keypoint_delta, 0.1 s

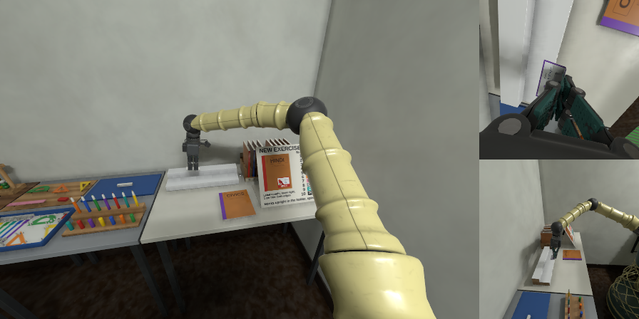R -241 448 759, -14 99 4, 17 7 -98, 0. Base. Head -29 28. Camera 607, 0 47 88, 100 0 0

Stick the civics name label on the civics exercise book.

R548506472503501496502500505 B500500500
